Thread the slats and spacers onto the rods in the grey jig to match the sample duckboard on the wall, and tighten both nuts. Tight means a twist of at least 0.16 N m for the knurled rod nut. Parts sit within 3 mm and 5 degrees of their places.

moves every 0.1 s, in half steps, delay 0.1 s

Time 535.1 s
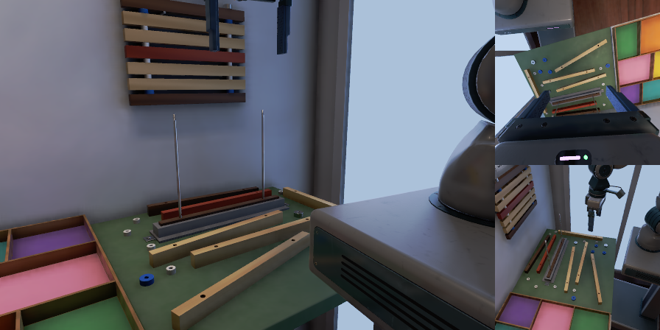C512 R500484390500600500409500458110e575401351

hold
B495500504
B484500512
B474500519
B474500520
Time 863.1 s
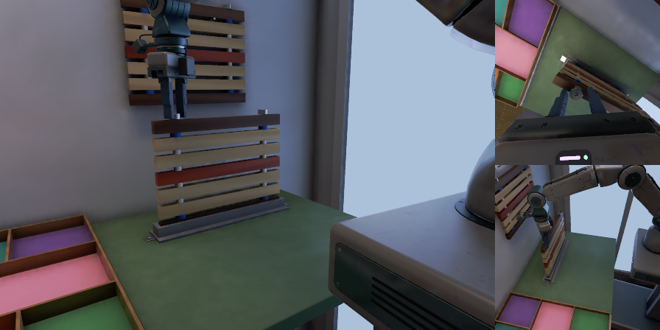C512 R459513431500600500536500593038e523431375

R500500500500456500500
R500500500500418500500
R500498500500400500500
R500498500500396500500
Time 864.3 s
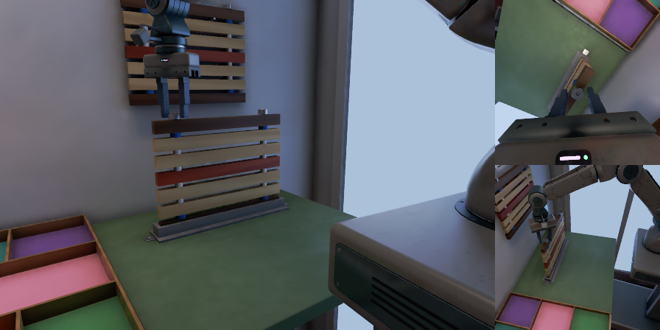C512 R459513431500600501407500536038e529430382

hold
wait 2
R500500500498500501462
hold
hold
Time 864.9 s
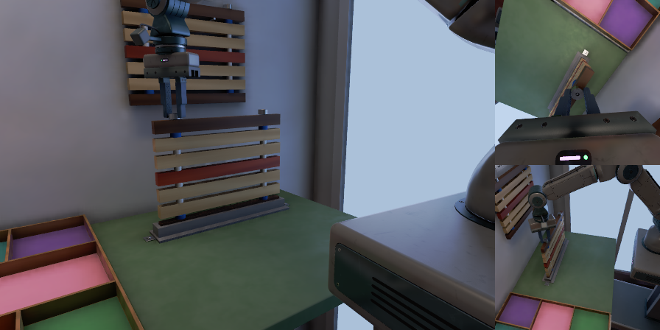C512 R459513431500600500407500536024e529430382

hold
R502500499500514500500
R502500499500538500500
R500500500500542500500
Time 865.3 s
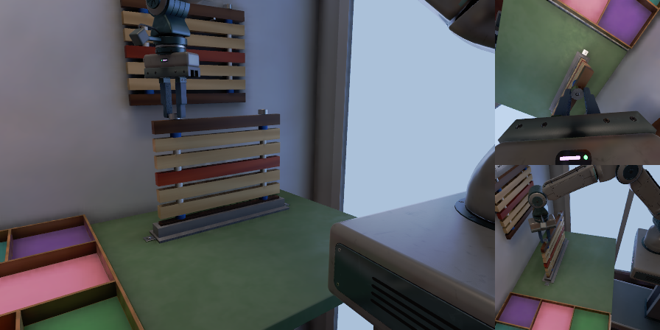C512 R459513431500600500414500551024e528430382

R500500500500524500500
hold
hold
R500500500500526500500
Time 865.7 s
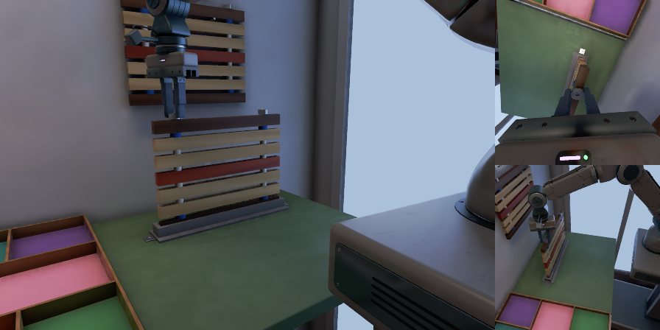C512 R459513431500600500417500556024e528430381

R503500501500546500500
R502500499500534500500
hold
R500500500
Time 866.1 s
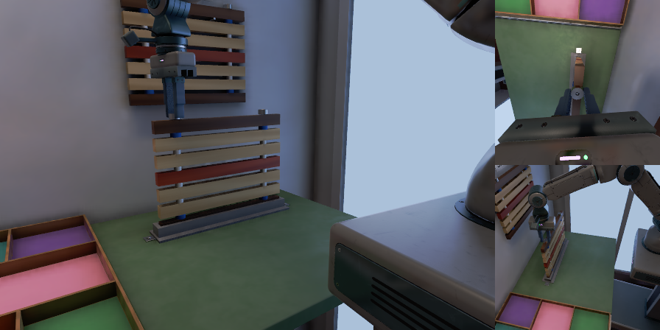C512 R459513431500600500431500573024e527430380

hold
R500500500500502500540
R500500500500502500540
R500500500500502500540
R500500500500502500524
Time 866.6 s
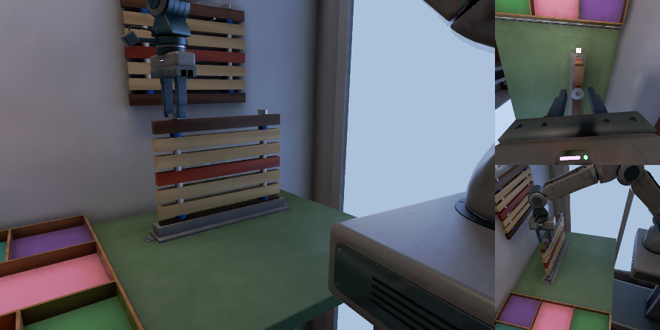C512 R459513431500600500432500573065e527430380

hold
hold
R500496500
R503476501
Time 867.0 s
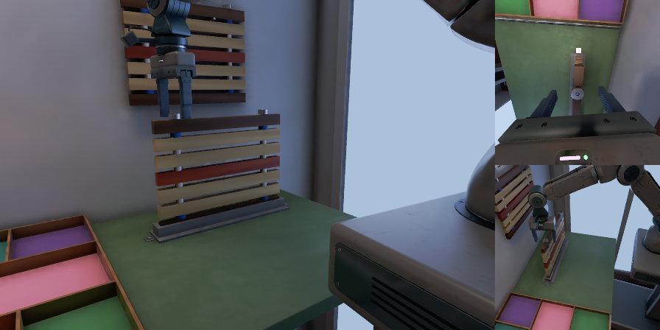C512 R459513431500600500432500574080e527430380

R506456498
R519446478
R534448455
R548464430
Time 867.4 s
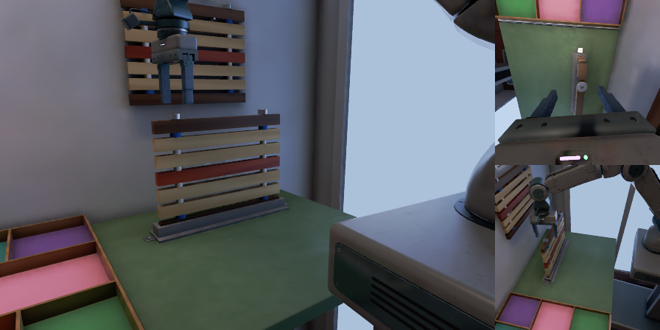C512 R464502424500600500432500574080e532423375

R555482414
R555492414
R548494426
R536496448
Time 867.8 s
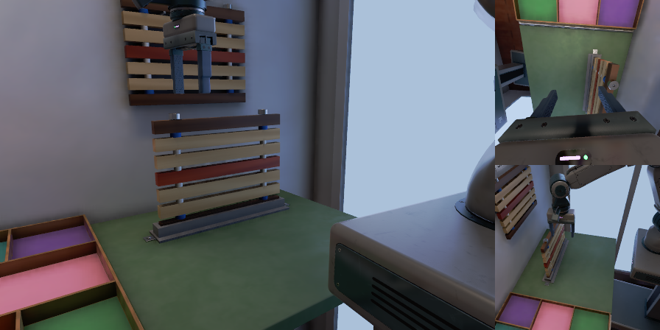C512 R474500408499600500432500574080e544412363

R522498468
R511498485
R504500494
hold
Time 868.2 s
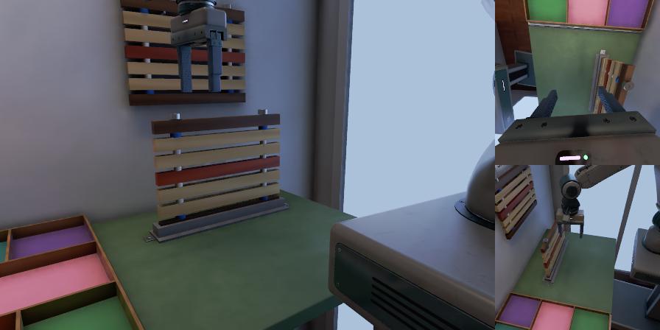C512 R477500404500600500432500574080e548410360

R498500501
hold
hold
hold
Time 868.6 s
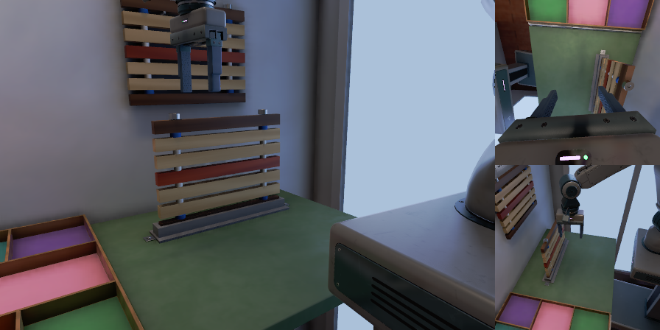C512 R477500404500600500432500574080e548410360

hold
hold
hold
hold
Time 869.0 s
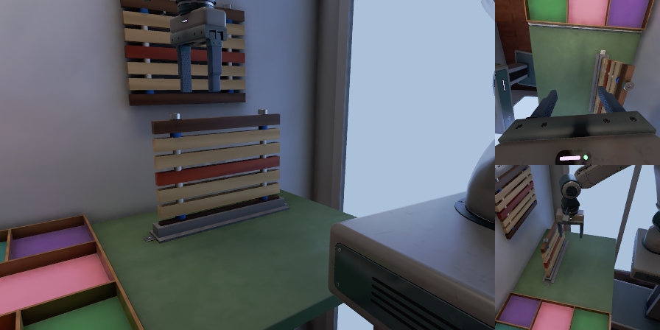C512 R477500404500600500432500574080e548410360

hold
hold
hold
hold
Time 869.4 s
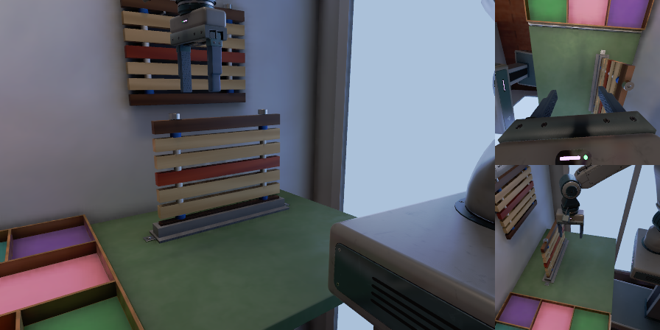C512 R477500404500600500432500574080e548410360

done
